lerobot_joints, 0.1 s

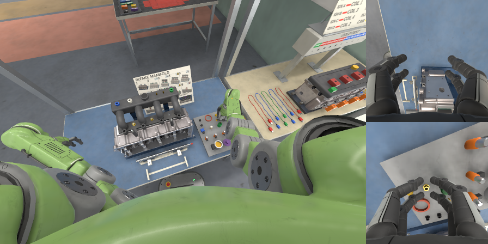R joints 21 28 8 37 154 91 -41, 527 -362 40, -5 4 -100, -99 13 5, 12, tips 18 -14 147, 18 14 147, -18 14 147, -18 -14 147. L joints 52 -16 67 56 129 136 -92, 335 517 237, 0 -1 -100, 98 18 0, 84, tips 18 50 146, 18 -50 147, -18 -50 147, -18 50 147. Torso joints 811. Base. Camera 95 -8 917, 45 -6 -89, -14 -99 0
{"right_j1.pos": 21.0, "right_j2.pos": 28.2, "right_j3.pos": 8.2, "right_j4.pos": 36.7, "right_j5.pos": 154.2, "right_j6.pos": 91.4, "right_j7.pos": -40.8, "right_grip.pos": 10, "right_thumb_x.pos": 18.0, "right_thumb_y.pos": -13.9, "right_thumb_z.pos": 146.5, "right_index_x.pos": 18.4, "right_index_y.pos": 14.2, "right_index_z.pos": 146.9, "right_middle_x.pos": -18.4, "right_middle_y.pos": 13.8, "right_middle_z.pos": 146.6, "right_ring_x.pos": -18.4, "right_ring_y.pos": -13.9, "right_ring_z.pos": 146.5, "left_j1.pos": 51.8, "left_j2.pos": -16.4, "left_j3.pos": 66.9, "left_j4.pos": 56.2, "left_j5.pos": 129.2, "left_j6.pos": 136.1, "left_j7.pos": -92.2, "left_grip.pos": 66, "left_thumb_x.pos": 18.4, "left_thumb_y.pos": 50.2, "left_thumb_z.pos": 146.3, "left_index_x.pos": 18.4, "left_index_y.pos": -49.7, "left_index_z.pos": 146.9, "left_middle_x.pos": -18.4, "left_middle_y.pos": -49.8, "left_middle_z.pos": 146.9, "left_ring_x.pos": -18.4, "left_ring_y.pos": 50.4, "left_ring_z.pos": 146.7, "t1.pos": 810.5, "forward.pos": 0.0, "left.pos": 0.0, "turn_left.pos": 0.0}

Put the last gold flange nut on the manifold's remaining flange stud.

{"right_j1.pos": 20.8, "right_j2.pos": 32.4, "right_j3.pos": 4.0, "right_j4.pos": 32.6, "right_j5.pos": 156.1, "right_j6.pos": 85.8, "right_j7.pos": -39.0, "right_grip.pos": 9, "right_thumb_x.pos": 18.0, "right_thumb_y.pos": -13.9, "right_thumb_z.pos": 146.5, "right_index_x.pos": 18.4, "right_index_y.pos": 14.2, "right_index_z.pos": 146.8, "right_middle_x.pos": -18.4, "right_middle_y.pos": 13.8, "right_middle_z.pos": 146.6, "right_ring_x.pos": -18.4, "right_ring_y.pos": -14.0, "right_ring_z.pos": 146.5, "left_j1.pos": 51.8, "left_j2.pos": -16.4, "left_j3.pos": 66.8, "left_j4.pos": 56.2, "left_j5.pos": 129.2, "left_j6.pos": 136.1, "left_j7.pos": -92.2, "left_grip.pos": 67, "left_thumb_x.pos": 18.4, "left_thumb_y.pos": 50.0, "left_thumb_z.pos": 146.3, "left_index_x.pos": 18.4, "left_index_y.pos": -50.0, "left_index_z.pos": 146.9, "left_middle_x.pos": -18.4, "left_middle_y.pos": -50.1, "left_middle_z.pos": 146.9, "left_ring_x.pos": -18.4, "left_ring_y.pos": 50.5, "left_ring_z.pos": 146.7, "t1.pos": 810.5, "forward.pos": 0.0, "left.pos": 0.0, "turn_left.pos": 0.0}
